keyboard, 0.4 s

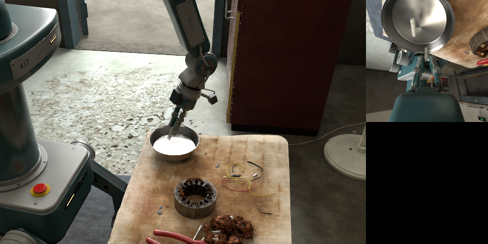R -10 726 994, -35 91 -20, 50 0 -86, 9. Camera 1233, 1 58 81, 100 -2 0

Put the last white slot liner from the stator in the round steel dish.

> f20 x4
